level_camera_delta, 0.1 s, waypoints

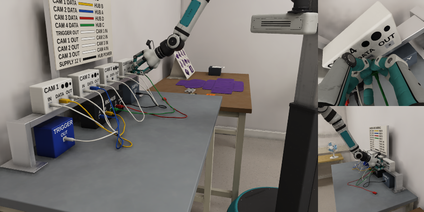R -125 221 1386, -81 54 24, 51 84 -16, 14, tips 0 -9 142, 7 -1 140, 14 10 143, -15 10 143, -6 0 140. Base. Camera 401, 0 29 96, 100 0 0

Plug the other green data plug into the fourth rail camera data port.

R497500500500500500486t500506496i490502493m488492492r514492491l509501494 B500500500
